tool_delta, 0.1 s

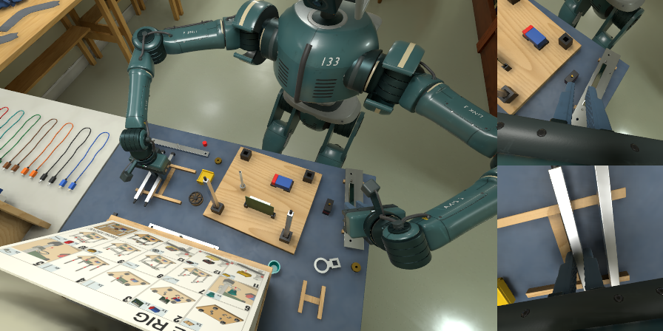R -349 783 439, 0 100 1, -95 0 30, 11. L 218 620 247, -6 77 64, 100 0 10, 17. Base. Camera 805, -5 86 51, 100 6 0

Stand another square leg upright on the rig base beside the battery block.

R492488475500500500489 L500500500500500500500 B500500500
